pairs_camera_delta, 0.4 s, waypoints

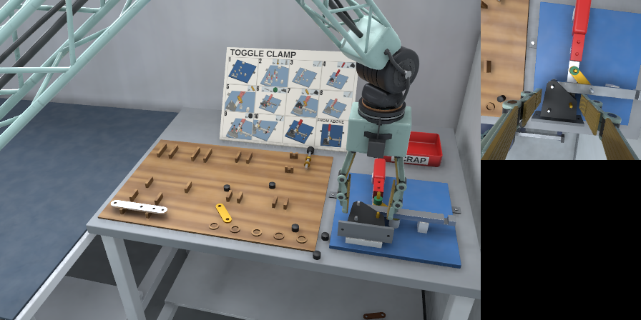R 295 103 1015, 6 83 55, 95 12 -28, 87. Base. Camera 744, -6 -83 -55

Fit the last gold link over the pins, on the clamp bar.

position x=-23 y=-23 z=-10 rotation rx=-0.2 ry=-0.8 rz=-0.6 grip=-40
